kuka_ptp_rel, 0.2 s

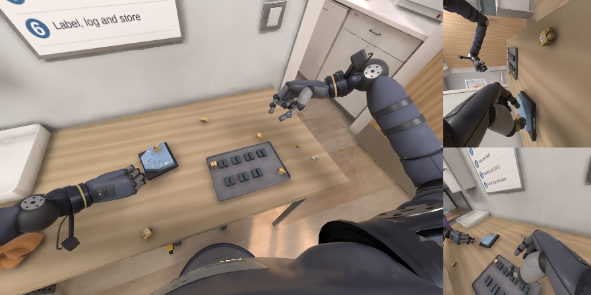R joints 11 60 5 108 111 -74 14, 440 -270 200, -29 72 -63, 93 38 1, 11, tips 15 28 124, 15 66 126, 7 44 74, -10 40 66, -21 39 60. L joints 96 76 -134 131 -28 -2 33, 420 175 60, 74 -21 -64, 22 97 -6, 11, tips 15 -28 125, 15 -66 126, 6 -43 74, -10 -40 66, -21 -39 59. Torso joints 730. Base. Camera 120 -19 551, 56 -15 -81, -26 -97 0

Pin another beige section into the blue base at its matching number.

R: PTP_REL {A1 0.13, A2 0.08, A3 0.04, A4 -0.03, A5 0.12, A6 -0.09, A7 0.09}
R: GRIP(11.0)
L: PTP_REL {A1 -1.70, A2 6.63, A3 1.81, A4 0.24, A5 -5.72, A6 15.51, A7 -4.47}
L: GRIP(11.2)
SET_torso({t1 -1.4})
